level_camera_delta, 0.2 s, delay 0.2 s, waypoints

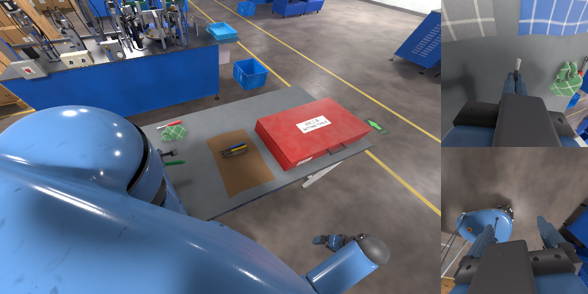R 465 772 5, 0 100 0, 85 0 -53, 94. L -292 652 350, -10 94 31, -16 -33 93, 7. Base. Head 32 55. Camera 1520, 0 82 57, 100 0 0

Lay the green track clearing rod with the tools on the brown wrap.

R501500500500500500500 L500500500499501500498 B440546491
